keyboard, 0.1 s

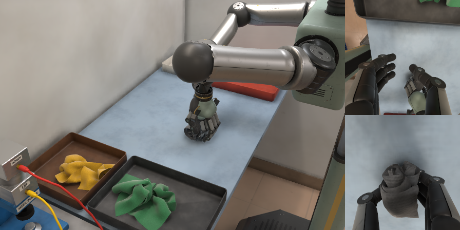R 113 913 1215, 0 100 0, 63 0 -78, 26, tips 0 -26 144, 23 18 146, 0 18 146, -23 17 145. L 103 770 1018, 0 100 0, -88 0 48, 30, tips 0 24 145, 23 -23 147, 0 -23 147, -23 -23 147. Base. Camera 933, 0 56 83, 100 0 0

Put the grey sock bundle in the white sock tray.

R> x7 thumb 0 -2 0
